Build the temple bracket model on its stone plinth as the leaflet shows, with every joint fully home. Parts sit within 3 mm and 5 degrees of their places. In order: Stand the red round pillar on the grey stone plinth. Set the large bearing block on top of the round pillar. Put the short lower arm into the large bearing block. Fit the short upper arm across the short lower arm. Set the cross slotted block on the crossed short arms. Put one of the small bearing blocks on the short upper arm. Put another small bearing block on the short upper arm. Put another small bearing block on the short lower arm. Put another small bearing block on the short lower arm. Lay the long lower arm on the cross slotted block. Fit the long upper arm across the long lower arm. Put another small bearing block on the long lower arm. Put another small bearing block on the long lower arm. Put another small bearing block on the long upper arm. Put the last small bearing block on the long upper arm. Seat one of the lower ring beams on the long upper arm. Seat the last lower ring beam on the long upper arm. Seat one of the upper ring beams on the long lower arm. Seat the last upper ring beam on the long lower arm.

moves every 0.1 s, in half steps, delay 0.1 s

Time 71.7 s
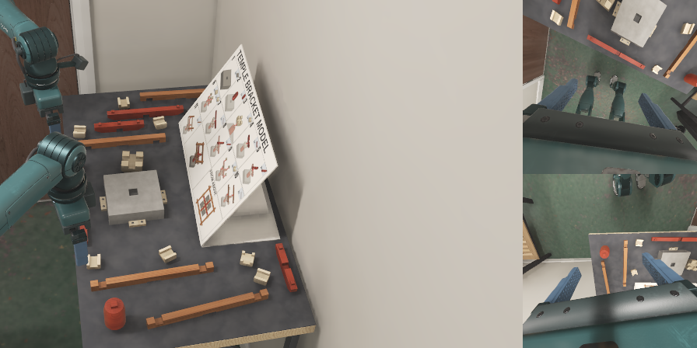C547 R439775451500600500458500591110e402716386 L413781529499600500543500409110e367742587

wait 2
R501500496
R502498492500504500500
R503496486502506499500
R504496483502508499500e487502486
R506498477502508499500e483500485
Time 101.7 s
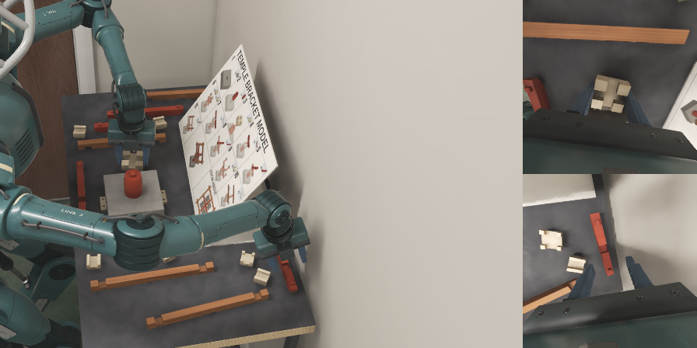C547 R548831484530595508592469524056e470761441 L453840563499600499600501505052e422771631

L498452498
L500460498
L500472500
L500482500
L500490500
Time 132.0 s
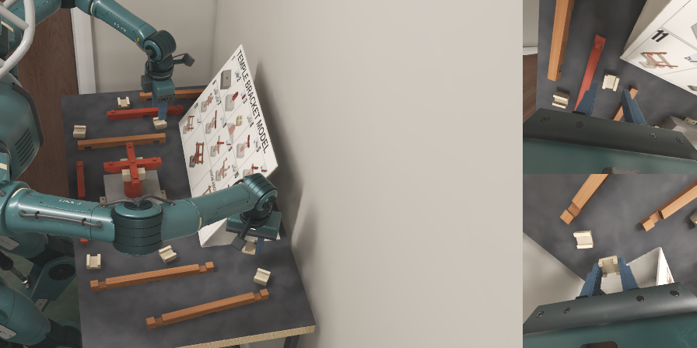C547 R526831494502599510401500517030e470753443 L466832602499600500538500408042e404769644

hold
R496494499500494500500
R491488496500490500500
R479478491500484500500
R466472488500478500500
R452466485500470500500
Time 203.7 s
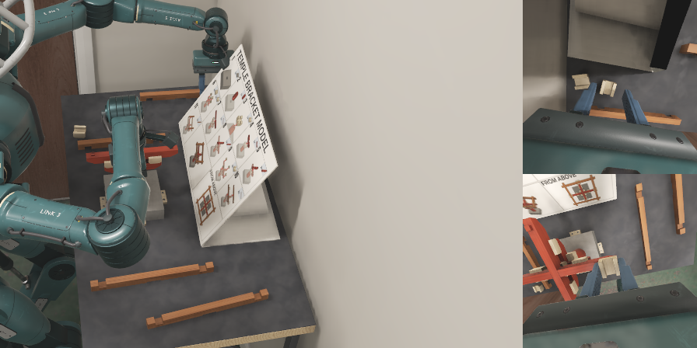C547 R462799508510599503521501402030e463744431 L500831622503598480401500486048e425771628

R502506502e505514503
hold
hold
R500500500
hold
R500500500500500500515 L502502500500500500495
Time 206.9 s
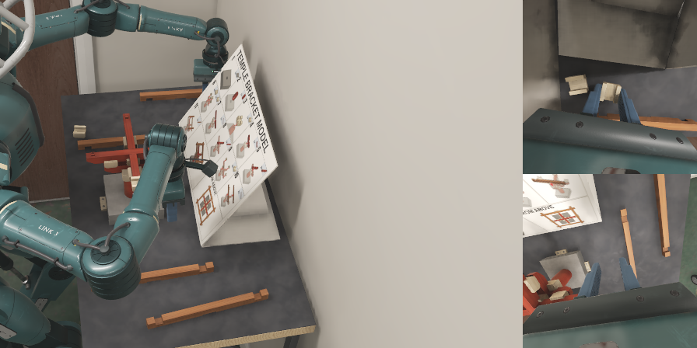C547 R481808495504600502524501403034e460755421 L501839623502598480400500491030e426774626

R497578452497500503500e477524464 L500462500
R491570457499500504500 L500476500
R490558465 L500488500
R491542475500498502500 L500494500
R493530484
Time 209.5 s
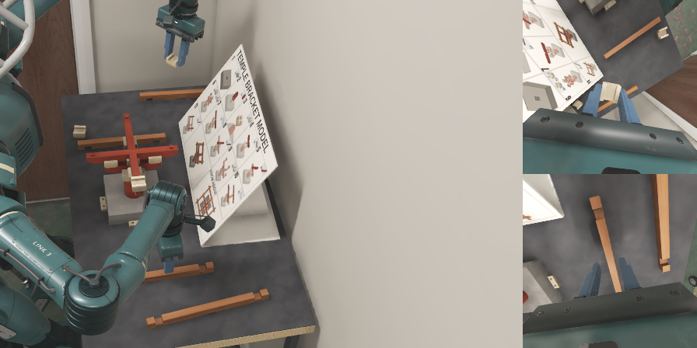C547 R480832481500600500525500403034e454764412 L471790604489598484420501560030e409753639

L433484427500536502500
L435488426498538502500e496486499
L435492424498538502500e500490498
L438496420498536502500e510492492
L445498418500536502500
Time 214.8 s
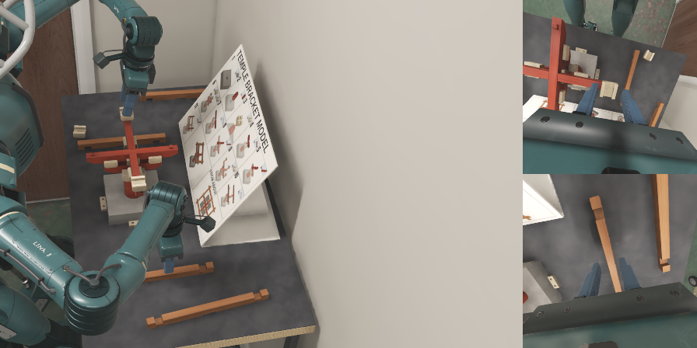C547 R480832481500600500525500403034e454765411 L449791563480598495478501597042e422750629

L435502549500506500500
L431534558500508500500
L436556557500508500500
L439570552500508502500
L440576548502508502500
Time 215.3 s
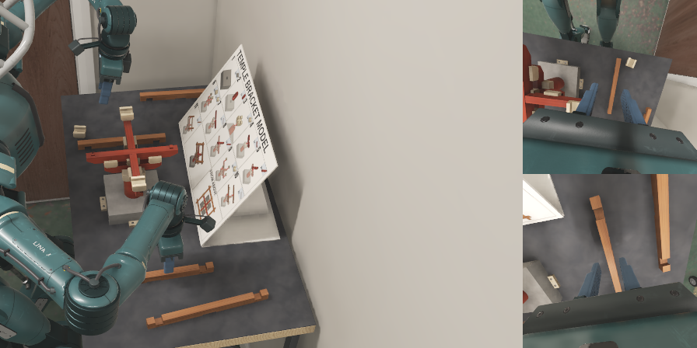C547 R480832481500600500525500403034e454765411 L434797576481598496484501599042e408753640

L445580545502508500500
L450582540500508500500
L457582535500508500500
L463580528500508500500
L470572522500506500500
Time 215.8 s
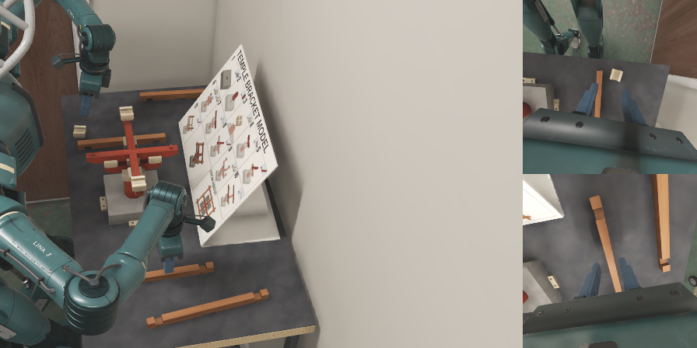C547 R480832481500600500525500403034e454765411 L420818586480598498491500600042e391764649

L476560515500504500500
L485544511
L492530506500502500500
L497518505
L500510502500502500500
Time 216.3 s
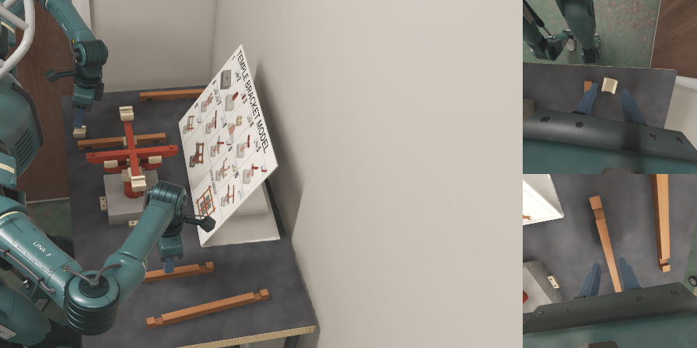C547 R480832481500600500525500403034e454765411 L416830589480598498494501600042e383769650

hold
hold
L500510502
L502520502
L500532500
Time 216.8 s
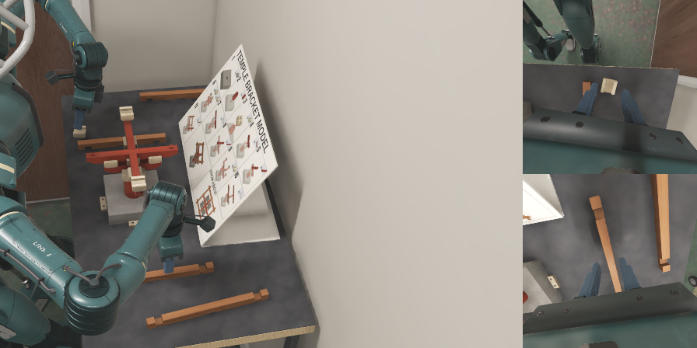C547 R480832481500600500525500403034e454765411 L416832590480598498495501600042e383770650

L498536498e509508496
L498536500e507502497
L498530502e502504498
L500522500e502508498
L500514498
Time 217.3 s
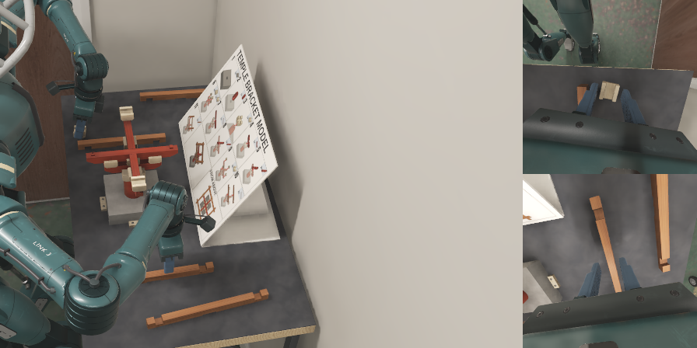C547 R480832481500600500525500403034e454764412 L415841590480598499495500600042e384772650

L502506498
L500504502
hold
hold
hold
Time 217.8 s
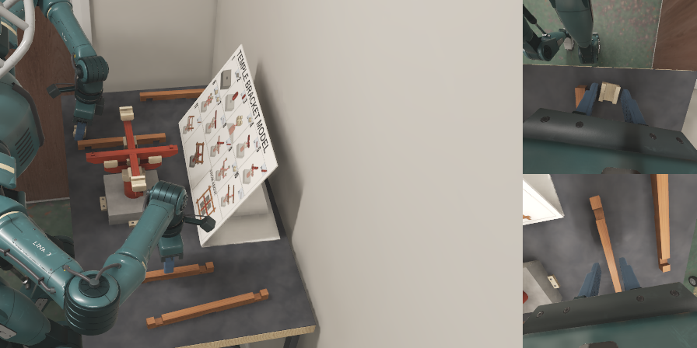C547 R480832481500600500525500403034e454764412 L416842590480598498495501600042e384773650

L500500500502500500483
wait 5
L500500500500500500493
L500500500500500500504
hold
hold
L500498500
L500492500
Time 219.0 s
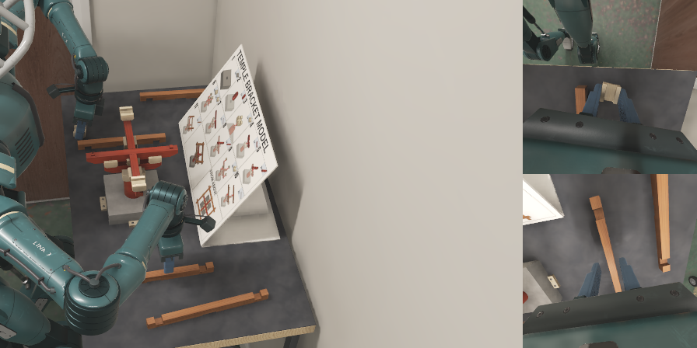C547 R480832481500600500525500403034e454764412 L416842590480598499495500600030e385773650

L500482500
L500464500
L500448500
L502452500
L500464500
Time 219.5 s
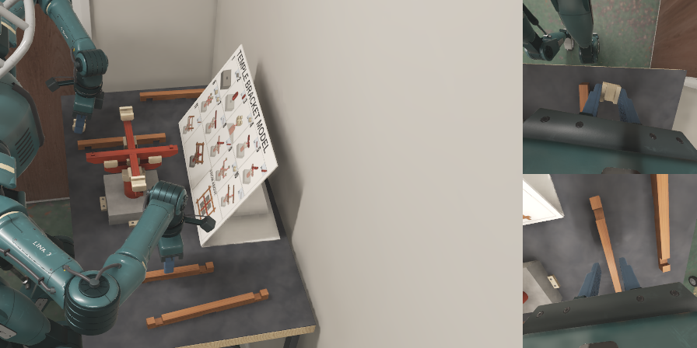C547 R480832481500600500525500403034e454764412 L416834590480598499495500600030e384770650

L500478500
L500488500
hold
hold
L498500500
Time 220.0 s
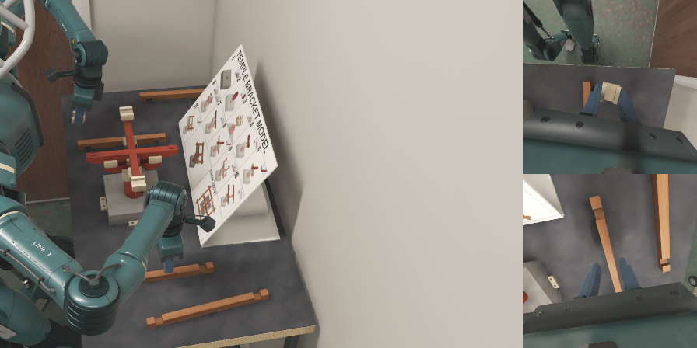C547 R480832481500600500525500403034e454764412 L416830590480598499495500600030e384769650

hold
L500498500
L502492498500504500500
L507484497500508500500
L512472492500516500500
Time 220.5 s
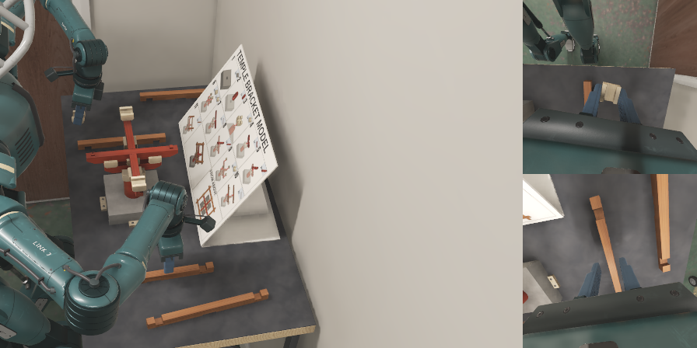C547 R480832481500600500525500403034e454764412 L416828590480598500498500600030e384768650

L519462488500522500500
L527454480500530500500
L533450471500534500500
L535448463500538500500e571468475
L534446461500538500500e570468471
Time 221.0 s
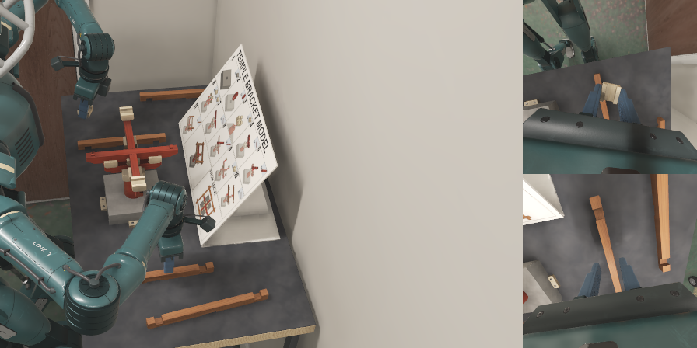C547 R480832481500600500525500403034e454764412 L422818585480598504521500598030e394765648

L531448456500538500500e572470461
L532450452500538500500
L530452447500538500500
L529452445500538502500e563458449
L524456442500538502500e556444443
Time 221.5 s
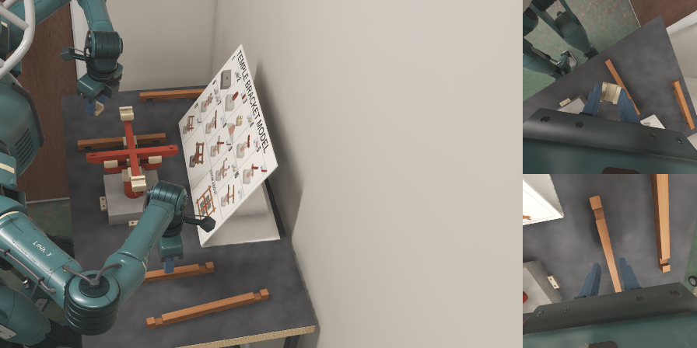C547 R480832481500600500525500403034e454764412 L431805572483598511553500585030e413757637

L523458437498538500500e549438439
L517460434498538500500e543442436
L513462433500540500500e541452436
L509466434500538500500
L503470433500538500500e534464434
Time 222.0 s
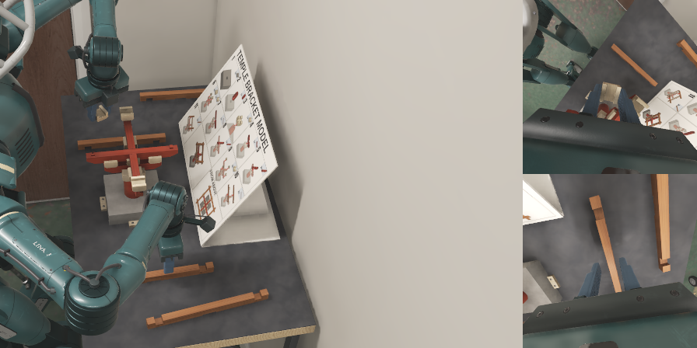C547 R480832481500600500525500403034e454765412 L436794555487598516579500561030e426743621

L499476434498536500500e523458434
L494480435500534500500e521464435
L491488442500530500500e519478443
L488498452498526500500e518492449
L489508467498518500500
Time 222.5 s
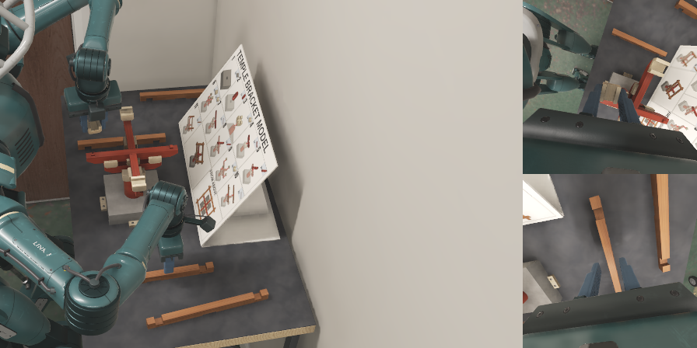C547 R480832481500600500525500403034e454764412 L435789539493598520594500534030e434735604

L492516480500512500500
L498518491500506500500
L500518498500504500500
L502514500498506500500
L500508500500508500500
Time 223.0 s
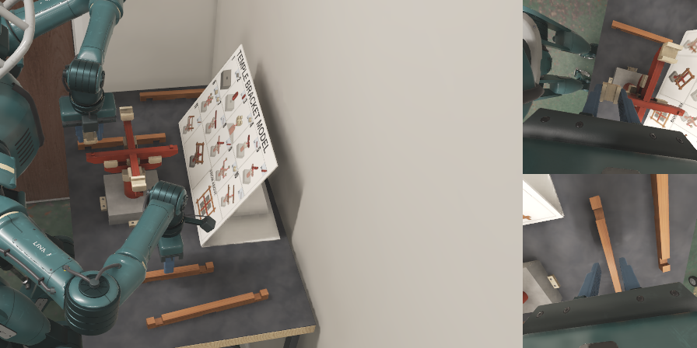C547 R480832481500600500525500403034e454764412 L434793535495598520597500525030e436736599

L500504500500506500500
hold
hold
hold
L503502497
L506508483
